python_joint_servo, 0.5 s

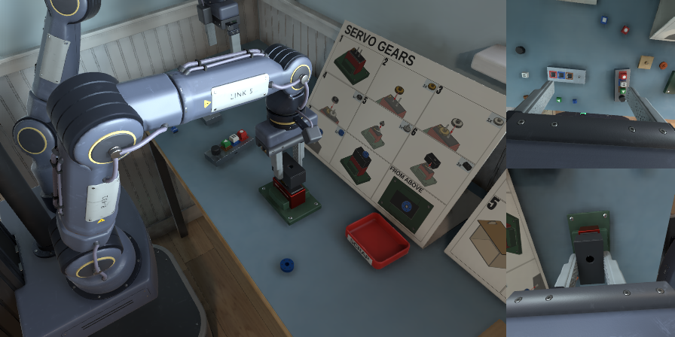R joints 4 16 6 86 -23 79 -83, 461 -286 97, 0 0 -100, -100 1 0, 36. L joints -32 39 -2 48 -16 103 27, 512 47 208, 0 0 -100, 0 -100 0, 110. Torso joints 285. Base. Camera 128 -775 662, 33 64 -69, 85 -53 -8
right.servo_j([0.069, 0.282, 0.109, 1.502, -0.393, 1.383, -1.445])
right.gripper.move(0.036)
left.servo_j([-0.554, 0.676, -0.043, 0.836, -0.284, 1.799, 0.477])
left.gripper.move(0.110)
torso.move(0.285)
base.move(0.000, 0.000, 0.000)

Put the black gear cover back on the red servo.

right.servo_j([0.074, 0.287, 0.106, 1.520, -0.395, 1.359, -1.443])
right.gripper.move(0.026)
